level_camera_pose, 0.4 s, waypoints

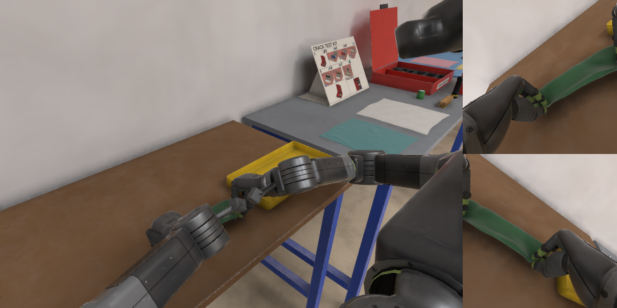R 18 524 621, -20 97 11, -65 -21 73, 0, tips 17 37 125, 25 48 125, 8 47 126, -10 43 56, -22 41 51. L -124 522 494, -9 97 21, 66 22 -72, 0, tips 14 -39 125, 23 -51 126, 4 -50 126, -10 -43 56, -22 -42 51. Base. Camera 1353, 0 50 87, 100 0 0
R504631405480597511435479573000t500500500i500500500m500500500r500500500l500500500 L469631373491597521566522428000t500500500i500500500m500500500r500500500l500500500 B500500500

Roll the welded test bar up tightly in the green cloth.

R505633404476596516436472571000t500520493i496492497m497492495l501499501 L470633373487596526565528429000t503479491i498509496m501511494l500500501
